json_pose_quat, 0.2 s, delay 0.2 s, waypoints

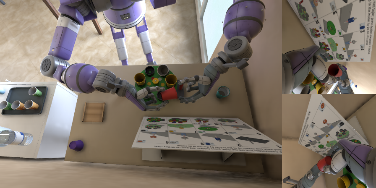R 589 70 190, 0 100 0, 76 0 -65, 31, tips 15 22 124, 23 69 126, 6 68 125, -10 40 64. L 589 143 190, -1 -100 -1, -50 0 87, 65, tips 15 -7 124, 24 -87 125, 6 -87 125, -10 -40 66. Camera 782 16 721, -39 -4 -92, 20 97 -13
{"right": {"position": [0.589, 0.070, 0.190], "rotation": [0.643, -0.640, -0.297, -0.298], "gripper": 0.031, "thumb": [0.015, 0.022, 0.124], "index": [0.023, 0.069, 0.126], "middle": [0.006, 0.068, 0.125], "ring": [-0.010, 0.040, 0.064]}, "left": {"position": [0.589, 0.143, 0.190], "rotation": [0.682, 0.684, -0.185, 0.178], "gripper": 0.065, "thumb": [0.015, -0.007, 0.124], "index": [0.024, -0.087, 0.125], "middle": [0.006, -0.087, 0.125], "ring": [-0.010, -0.040, 0.066]}}

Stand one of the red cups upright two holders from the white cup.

{"right": {"position": [0.589, 0.069, 0.191], "rotation": [0.641, -0.642, -0.298, -0.298], "gripper": 0.028, "thumb": [0.015, 0.024, 0.124], "index": [0.024, 0.068, 0.125], "middle": [0.006, 0.067, 0.125], "ring": [-0.010, 0.040, 0.065]}, "left": {"position": [0.589, 0.137, 0.191], "rotation": [0.683, 0.684, -0.184, 0.180], "gripper": 0.062, "thumb": [0.015, -0.010, 0.124], "index": [0.024, -0.084, 0.125], "middle": [0.006, -0.084, 0.125]}}
